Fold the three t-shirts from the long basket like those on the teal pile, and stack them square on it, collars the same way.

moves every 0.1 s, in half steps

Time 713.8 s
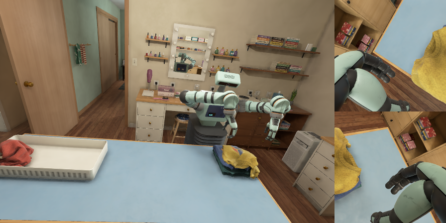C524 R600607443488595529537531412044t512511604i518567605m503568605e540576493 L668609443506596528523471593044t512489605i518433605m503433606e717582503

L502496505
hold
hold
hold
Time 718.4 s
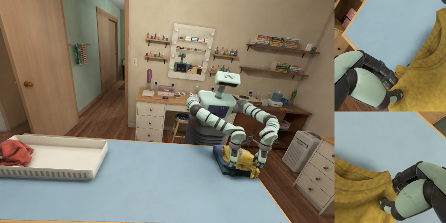C524 R619656435510590542476543413003t514535600i518548603m503554603e561594483 L658653431502590543506457590010t513471603i518449604m503448605e700604492

Rt503523487i499483492m501490497 Lt500501501m500502500
Rt504525485i499481491m500491497 Lt500495499i500502499m500502499
Rt504527484i499478490m500491497 Lt502480492i499513495m500507497
Ri498478489 Lt504468483i499521490m500511495
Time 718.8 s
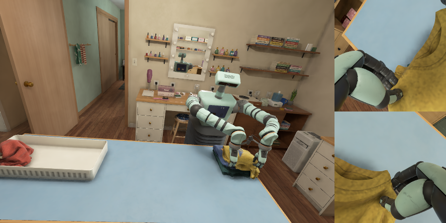C524 R619656435510590542476543413000t515537601i519549604m504549603e561594483 L658653431502590543506457590002t513466602i517453603m503451604e700604492

Rt503528483i497476489m500491497 Lt504471482i499519490m501511495
Rt504529482i498475487m500491496 Lt505472482i499520490
Rt504529481i498474487m501490496 Lt505471481i499521489m501507497
Rt504530480i498473486m501490495 Li498522489m500508497
